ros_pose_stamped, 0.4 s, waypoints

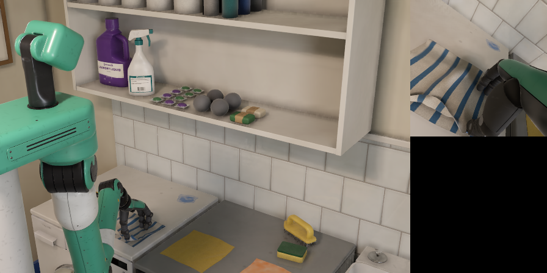R 574 295 21, -1 0 -100, 100 0 -1, 71, tips 22 15 153, 30 106 155, 6 106 154. Camera -658 -972 1124, 74 55 -38, 59 -81 -1
pose: {position: {x: 0.5744, y: 0.2946, z: 0.0213}, orientation: {x: -0.706, y: -0.708, z: 0.003, w: 0.003}}
gripper: {position: 0.0707}
thumb: {thumb_x: 0.0216, thumb_y: 0.0149, thumb_z: 0.1532}
index: {index_x: 0.0296, index_y: 0.1061, index_z: 0.1549}
middle: {middle_x: 0.0062, middle_y: 0.1058, middle_z: 0.1544}

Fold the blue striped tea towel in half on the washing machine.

pose: {position: {x: 0.5684, y: 0.2942, z: 0.0190}, orientation: {x: -0.707, y: -0.708, z: 0.004, w: 0.003}}
gripper: {position: 0.0853}
thumb: {thumb_x: 0.0214, thumb_y: 0.0057, thumb_z: 0.1532}
index: {index_x: 0.0293, index_y: 0.1094, index_z: 0.1542}
middle: {middle_x: 0.0061, middle_y: 0.1131, middle_z: 0.1543}
